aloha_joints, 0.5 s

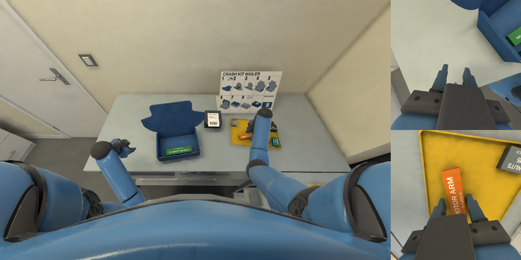R joints 19 22 77 0 -99 -120, 544 -375 29, -1 0 -100, 98 19 -1, 52. L joints 34 -9 130 15 -97 -69, 407 370 130, 46 0 -89, -57 -77 -30, 38. Torso joints 746. Base. Head 0 58. Camera 99 0 808, 53 0 -85, 0 -100 0
[0.601, -0.157, 2.268, 0.265, -1.696, -1.208, 0.41, 0.330, 0.391, 1.337, -0.002, -1.733, -2.094, 0.55, 0.746, 0.000, 0.000, 0.000, 0.000, 1.013]

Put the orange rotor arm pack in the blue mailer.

[0.600, -0.157, 2.268, 0.264, -1.696, -1.208, 0.41, 0.332, 0.386, 1.323, 0.001, -1.706, -2.095, 0.34, 0.746, 0.000, 0.000, 0.000, 0.001, 1.013]
